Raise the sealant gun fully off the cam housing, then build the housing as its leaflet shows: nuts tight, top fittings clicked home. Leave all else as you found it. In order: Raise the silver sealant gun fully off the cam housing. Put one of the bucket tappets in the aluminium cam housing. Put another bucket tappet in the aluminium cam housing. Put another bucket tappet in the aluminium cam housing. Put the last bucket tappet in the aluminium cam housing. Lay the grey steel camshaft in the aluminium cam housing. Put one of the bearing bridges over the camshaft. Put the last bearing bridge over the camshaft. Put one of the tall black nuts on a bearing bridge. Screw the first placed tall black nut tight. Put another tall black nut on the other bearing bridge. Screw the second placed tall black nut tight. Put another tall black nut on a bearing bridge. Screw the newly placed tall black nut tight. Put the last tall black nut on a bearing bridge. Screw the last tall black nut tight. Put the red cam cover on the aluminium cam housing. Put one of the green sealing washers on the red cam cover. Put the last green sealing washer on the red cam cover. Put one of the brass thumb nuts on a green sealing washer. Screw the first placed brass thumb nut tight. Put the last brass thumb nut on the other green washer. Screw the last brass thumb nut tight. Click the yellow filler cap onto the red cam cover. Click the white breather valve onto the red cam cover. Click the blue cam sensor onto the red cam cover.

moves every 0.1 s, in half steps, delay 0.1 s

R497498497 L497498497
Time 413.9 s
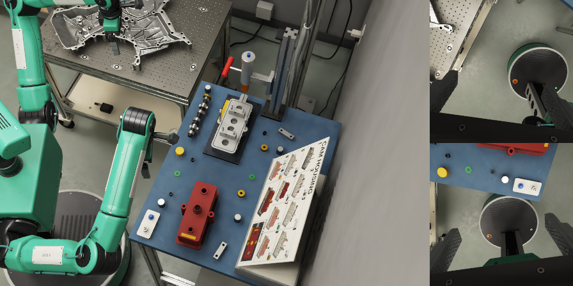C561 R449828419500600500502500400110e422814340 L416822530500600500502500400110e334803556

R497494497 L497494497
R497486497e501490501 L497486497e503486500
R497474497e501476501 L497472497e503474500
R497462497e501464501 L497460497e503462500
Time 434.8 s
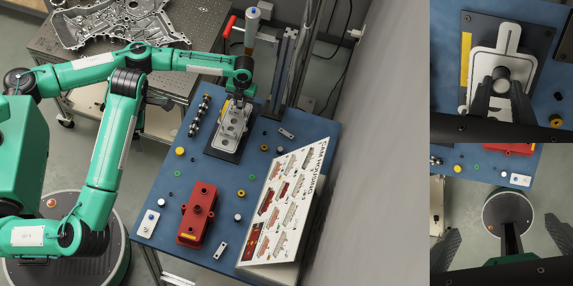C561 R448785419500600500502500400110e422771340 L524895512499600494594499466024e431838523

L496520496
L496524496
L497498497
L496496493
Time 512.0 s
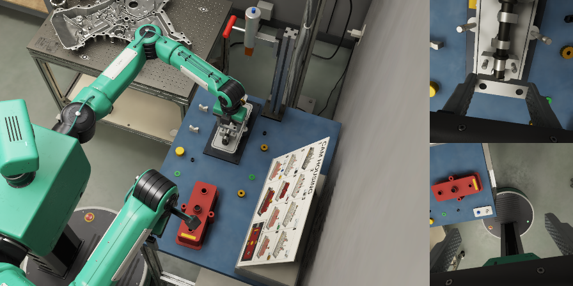C561 R468785351500600500466500406110e414770287 L512881480500600500593500463063e440832537

L497514509
L497508500
L497502497
hold
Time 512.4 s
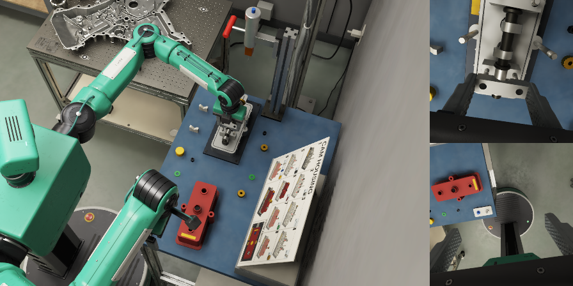C561 R468785351500600500466500406110e414770287 L513884482500600500594500466063e438832538

L497498500
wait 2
L497500497499500501500
L496502496
L497506497
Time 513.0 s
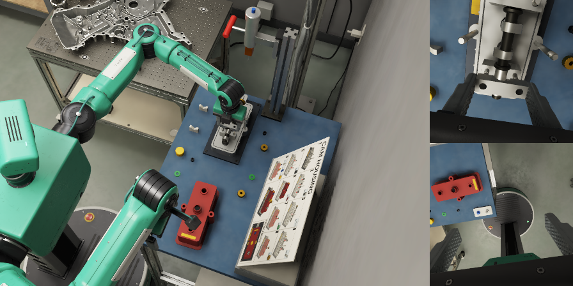C561 R468785351500600500466500406110e414770287 L512884482500600500594500466063e438832538

L497508500
L497508500
L496506499
L497506497
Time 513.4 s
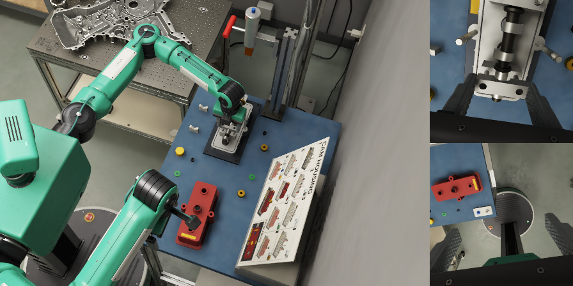C561 R468785351500600500466500406110e414770287 L512886481500600500594500466063e438832538

L499508499
L499508499
L499508499
L499508499
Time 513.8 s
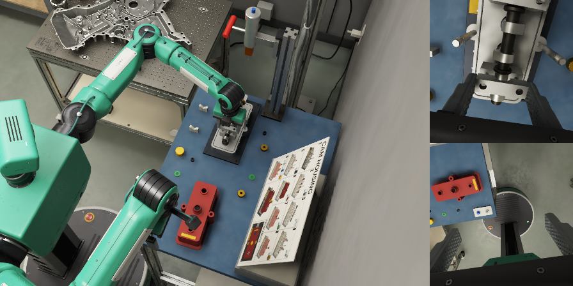C561 R468785351500600500466500406110e414770287 L512889481500600500594500466063e438832538

L499508499
L499508499
L497512497
L497516497
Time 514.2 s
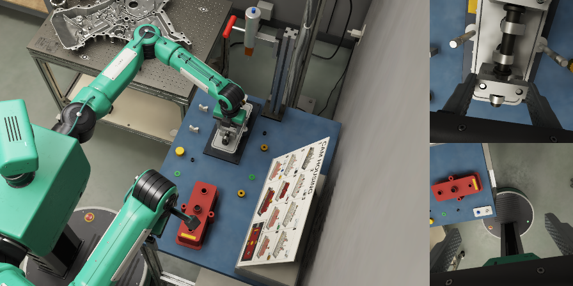C561 R468785351500600500466500406110e414770287 L512890481500600500594500466063e439833538

L499512499
L499506499
L497506497
L497502497
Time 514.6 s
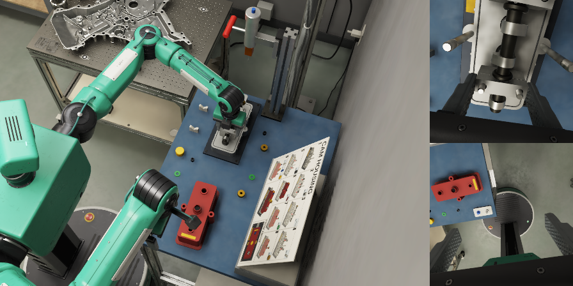C561 R468785351500600500466500406110e414770287 L512893481500600500594500466063e439833538

L499498499
hold
hold
hold
L499498499500500500514
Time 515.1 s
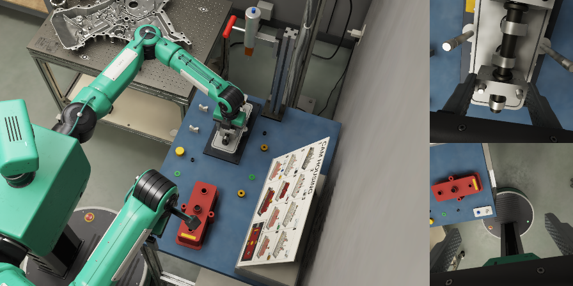C561 R468785351500600500466500406110e414770287 L512893481500600500594500466063e439833538

L499498499500500500512
hold
hold
L496482501
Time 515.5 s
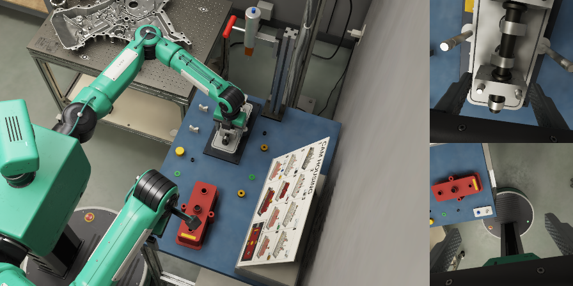C561 R468785351500600500466500406110e414770287 L513893481499600500594500465075e439833538

L497458503
L511432503e511488494
L530416504500504500500e528490486
L555422510500508500500e541496476
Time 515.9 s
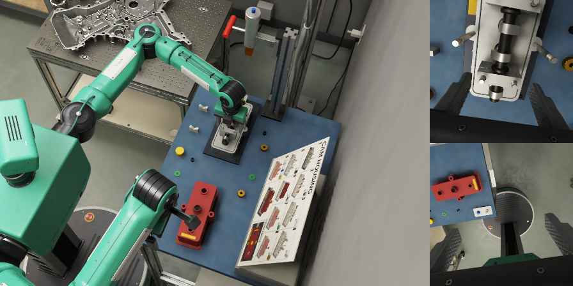C561 R468785351500600500466500406110e414770287 L514884482500600500594500465075e439832538

L578444518501510499500e554504466
L593470522501510499460e562504457
L598494523501512499460e565504452
L589524524501512499462
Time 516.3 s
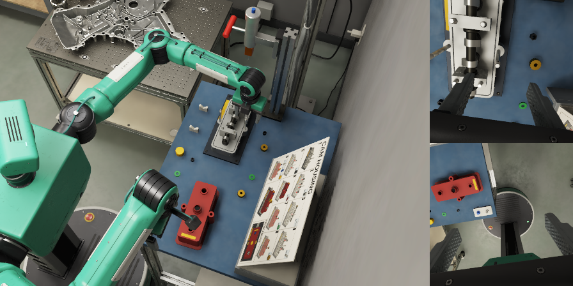C561 R468785351500600500466500406110e414770287 L531874486500600500591500459058e449832531

L581550524501510499500
L560572519501508499500
L535582513
L516578507
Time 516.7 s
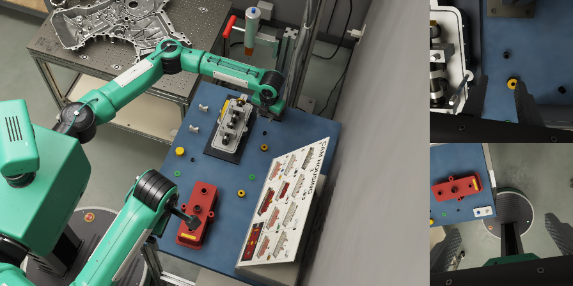C561 R468785351500600500466500406110e414770287 L547885490499600500588501453033e459834523

L503564503
L499544501
L497528500
L499514499
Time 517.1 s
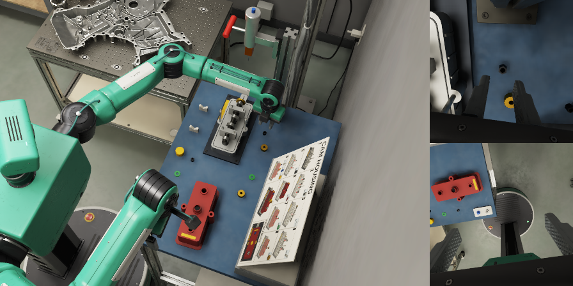C561 R468785351500600500466500406110e414770287 L548898491500600500588500452031e460839521

hold
hold
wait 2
L497518497500502500500
L499540496500504500500
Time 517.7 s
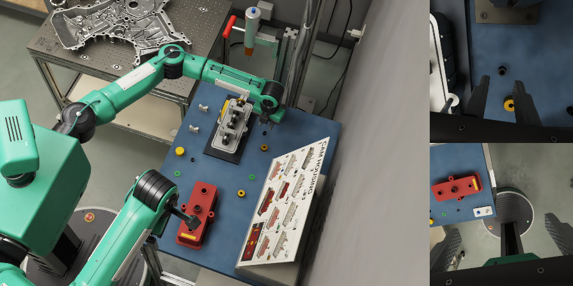C561 R468785351500600500466500406110e414770287 L548899491500600500588500452031e460839521

L499550496
L499544499500502500500e511510489
L497532500
L499518499
